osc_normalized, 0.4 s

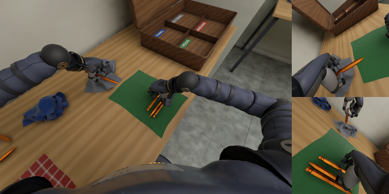R 427 -106 21, 0 0 -100, 70 72 0, 1, tips 18 34 107, 18 57 108, 7 44 64, -10 42 58, -22 41 52. L 527 151 109, 0 0 -100, -87 49 0, 1, tips 18 -35 107, 19 -57 108, 6 -44 64, -10 -42 57, -22 -41 52. Base. Head -8 58. Camera 119 -9 541, 53 -7 -85, -14 -99 0

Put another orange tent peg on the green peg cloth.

[-0.036, -0.007, -0.022, 0.000, 0.000, -0.027, 1.00, 0.000, 0.000, 0.000, 0.000, 0.000, 0.000, 0.000, 0.000, 0.000, 0.000, 0.000, 0.000, 0.000, 0.000, 0.000, 0.000, 0.000, 0.000, 0.000, 0.000, 0.000, 1.00, 0.000, 0.000, 0.000, 0.000, 0.000, 0.000, 0.000, 0.000, 0.000, 0.000, 0.000, 0.000, 0.000, 0.000, 0.000, 0.000, 0.000, 0.000, 0.000, 0.000]
